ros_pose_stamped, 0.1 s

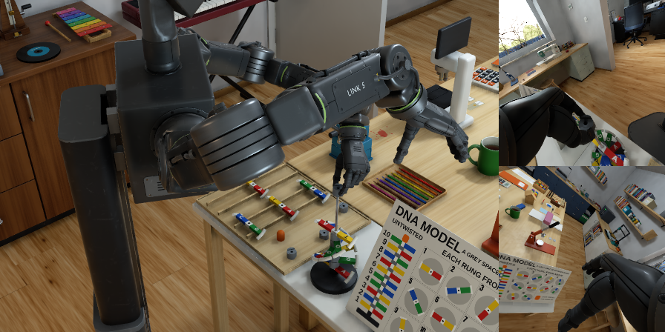R 461 -274 608, 0 0 -100, 100 0 0, 81, tips 13 -10 103, 18 89 104, 3 89 105, -11 90 102, -24 88 86. L 423 65 288, -32 -5 -95, -11 99 -2, 13, tips 13 -21 105, 13 -53 105, 6 -38 52, -9 -36 47, -18 -35 43. Base. Camera 28 -1148 1266, 12 80 -58, 98 -18 -4
right_pose: {position: {x: 0.4609, y: -0.2740, z: 0.6077}, orientation: {x: -0.707, y: -0.707, z: 0.000, w: 0.001}}
right_gripper: {position: 0.0806}
right_thumb: {thumb_x: 0.0126, thumb_y: -0.0103, thumb_z: 0.1033}
right_index: {index_x: 0.0177, index_y: 0.0890, index_z: 0.1043}
right_middle: {middle_x: 0.0033, middle_y: 0.0895, middle_z: 0.1053}
right_ring: {ring_x: -0.0105, ring_y: 0.0899, ring_z: 0.1022}
right_little: {little_x: -0.0237, little_y: 0.0878, little_z: 0.0858}
left_pose: {position: {x: 0.4230, y: 0.0654, z: 0.2882}, orientation: {x: 0.052, y: -0.985, z: 0.018, w: 0.164}}
left_gripper: {position: 0.0126}
left_thumb: {thumb_x: 0.0132, thumb_y: -0.0205, thumb_z: 0.1046}
left_index: {index_x: 0.0129, index_y: -0.0532, index_z: 0.1052}
left_middle: {middle_x: 0.0058, middle_y: -0.0382, middle_z: 0.0523}
left_ring: {ring_x: -0.0086, ring_y: -0.0358, ring_z: 0.0472}
left_little: {little_x: -0.0183, little_y: -0.0351, little_z: 0.0431}
base: {forward: 0.0000, left: 0.0000, turn_left: 0.000}

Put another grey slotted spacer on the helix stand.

right_pose: {position: {x: 0.4613, y: -0.2744, z: 0.6073}, orientation: {x: -0.707, y: -0.707, z: 0.001, w: 0.001}}
left_pose: {position: {x: 0.4229, y: 0.0652, z: 0.2759}, orientation: {x: 0.052, y: -0.985, z: 0.018, w: 0.164}}
left_gripper: {position: 0.0000}
left_thumb: {thumb_x: 0.0138, thumb_y: -0.0334, thumb_z: 0.1016}
left_index: {index_x: 0.0147, index_y: -0.0418, index_z: 0.1017}
left_middle: {middle_x: 0.0058, middle_y: -0.0383, middle_z: 0.0522}
left_ring: {ring_x: -0.0089, ring_y: -0.0352, ring_z: 0.0468}
left_little: {little_x: -0.0178, little_y: -0.0346, little_z: 0.0430}
base: {forward: 0.0000, left: -0.0001, turn_left: 0.000}
